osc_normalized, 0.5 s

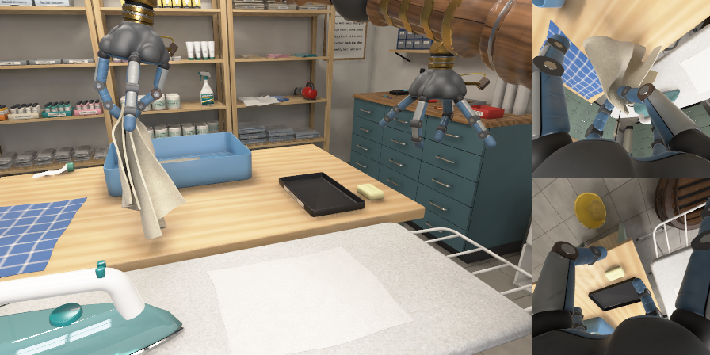R 677 -82 183, 0 0 -100, -34 94 0, 75, tips 0 -47 179, 146 0 157, 0 47 179, -146 0 157. L 744 657 293, 0 21 -98, 0 -98 -21, 6, tips 0 3 175, 116 0 177, 0 -23 177, -116 0 177. Camera -67 622 424, 89 -29 -35, -32 -95 -2

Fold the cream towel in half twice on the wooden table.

[0.000, 0.000, 0.000, 0.000, 0.000, 0.000, 0.23, 0.000, 0.000, 0.000, 0.000, 0.000, 0.000, 0.000, 0.000, 0.000, 0.000, 0.000, 0.000, -0.002, 0.009, -0.005, 0.000, 0.000, 0.000, 1.00, 0.000, 0.000, 0.000, 0.000, 0.000, 0.000, 0.000, 0.000, 0.000, 0.000, 0.000, 0.000]
